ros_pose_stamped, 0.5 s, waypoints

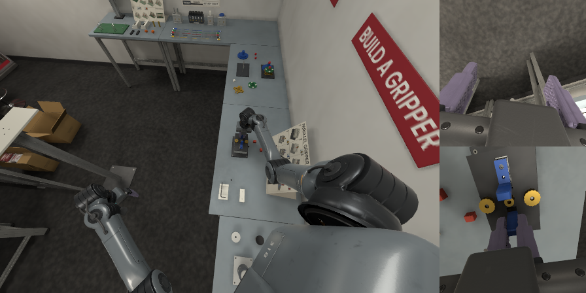R 411 -543 1001, 0 0 -100, 83 55 0, 15. L 587 174 1117, 0 0 -100, 0 -100 0, 94. Base. Camera 200 -49 1851, 29 -35 -89, -77 -64 0
right_pose: {position: {x: 0.4107, y: -0.5434, z: 1.0013}, orientation: {x: -0.473, y: -0.881, z: 0.000, w: 0.002}}
right_gripper: {position: 0.0149}
left_pose: {position: {x: 0.5869, y: 0.1736, z: 1.1165}, orientation: {x: -1.000, y: 0.000, z: 0.000, w: 0.000}}
left_gripper: {position: 0.0940}
base: {forward: 0.0000, left: 0.0000, turn_left: 0.000}

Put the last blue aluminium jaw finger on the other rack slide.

right_pose: {position: {x: 0.4123, y: -0.5473, z: 0.9975}, orientation: {x: -0.473, y: -0.881, z: 0.000, w: 0.001}}
right_gripper: {position: 0.0000}
left_pose: {position: {x: 0.5868, y: 0.1736, z: 1.1165}, orientation: {x: -1.000, y: 0.000, z: 0.000, w: 0.000}}
